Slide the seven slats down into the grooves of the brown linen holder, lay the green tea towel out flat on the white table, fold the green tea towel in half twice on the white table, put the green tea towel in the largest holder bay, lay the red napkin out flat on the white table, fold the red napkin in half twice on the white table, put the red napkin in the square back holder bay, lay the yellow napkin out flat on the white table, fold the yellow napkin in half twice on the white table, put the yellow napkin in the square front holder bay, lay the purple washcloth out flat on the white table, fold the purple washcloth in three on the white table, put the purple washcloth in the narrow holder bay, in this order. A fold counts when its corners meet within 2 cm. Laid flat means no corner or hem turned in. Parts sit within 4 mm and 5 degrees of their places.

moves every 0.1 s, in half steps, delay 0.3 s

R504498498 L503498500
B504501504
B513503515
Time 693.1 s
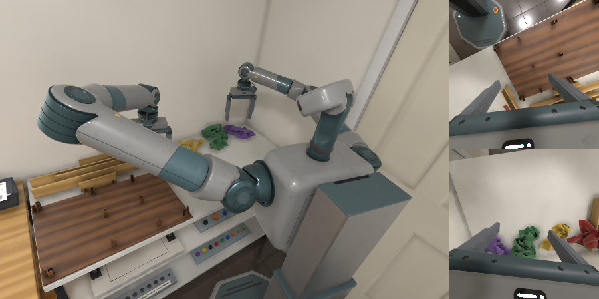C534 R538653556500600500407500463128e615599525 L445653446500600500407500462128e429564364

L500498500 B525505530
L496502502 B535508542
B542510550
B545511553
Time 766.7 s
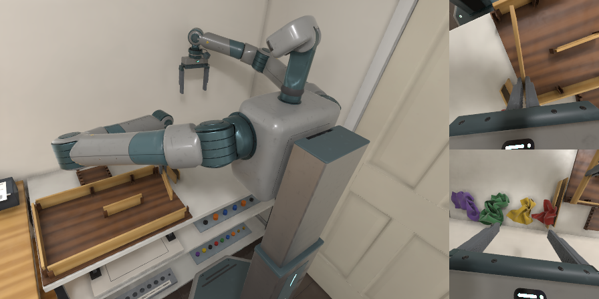C534 R473623562500600500420500440128e556569552 L453688468499600500411499454007e403615399

L517522491500490500500
L509524494
L505524496
L503518500
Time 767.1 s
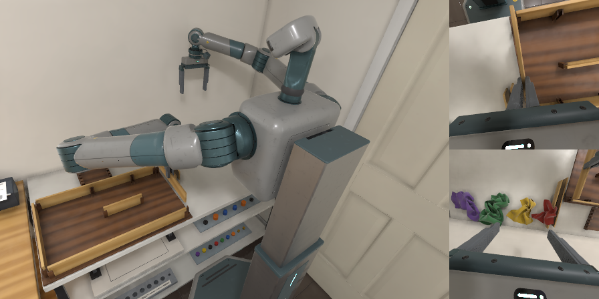C534 R473623562500600500420500440128e556569552 L460690465500600499420499441007e405620401

L503512500
L503506500
hold
hold
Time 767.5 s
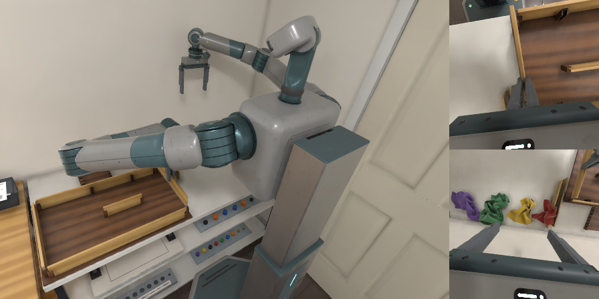C534 R473623562500600500420500440128e556569552 L461694464500600499420499440007e406622401

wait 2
L504498498500498500500
hold
L502500497
L501502498
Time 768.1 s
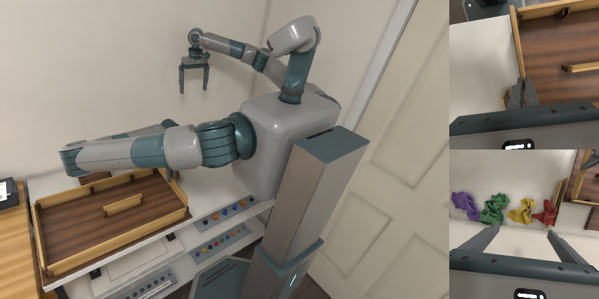C534 R473623562500600500420500440128e556569552 L461695464500600499420499440007e406623400

L501506498
L503508500
L503510500
L503508500
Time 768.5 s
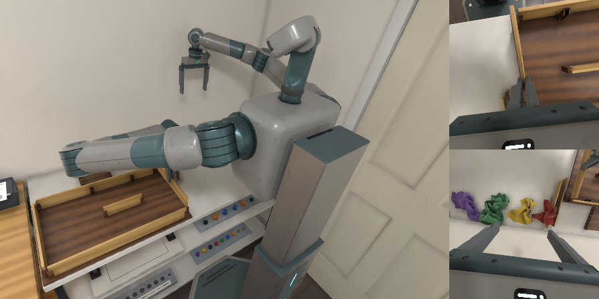C534 R473623562500600500420500440128e556569552 L461695464500600499421499439007e406623400

L503508500
L501508498
L501510498
hold
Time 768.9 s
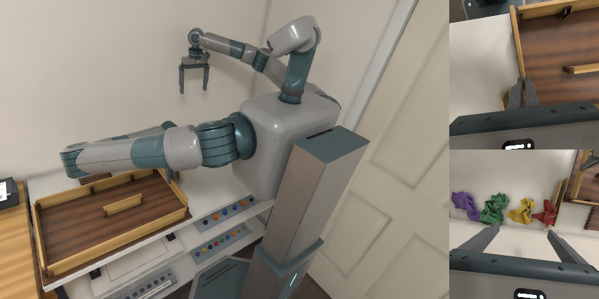C534 R473623562500600500420500440128e556569552 L461697464500600499421499439007e406624400

hold
hold
hold
hold
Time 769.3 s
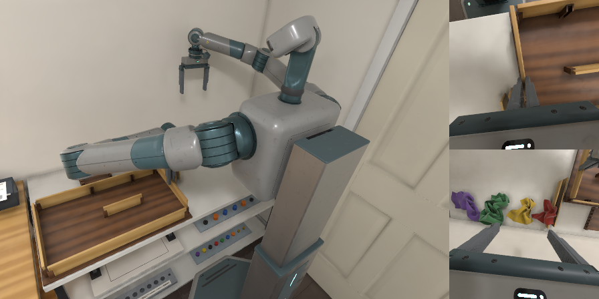C534 R473623562500600500420500440128e556569552 L461699464500600499421499439007e406625400

hold
hold
L502498497
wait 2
L501506498e500498503
L501514498e500502503
L501520498e503506502
L501524498
L501522498
